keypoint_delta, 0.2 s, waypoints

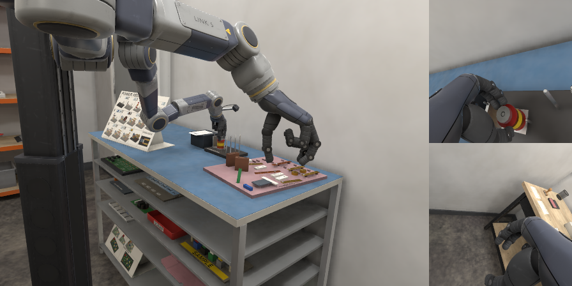R 152 172 576, 0 100 0, 100 0 0, 49, tips 15 14 125, 24 79 126, 6 78 125, -10 40 66, -21 40 60. L 46 350 1478, 0 100 2, -26 2 -97, 35, tips 15 -22 125, 24 -72 126, 7 -72 125, -10 -39 64, -22 -39 59. Base. Camera 428, 1 25 97, 100 -4 0

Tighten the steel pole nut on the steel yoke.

R499500500496499500505499500t500500500m500499500l499500500 L500500500500499504498500496t500496500i500503500m500503500r500499502l501500501 B500500500
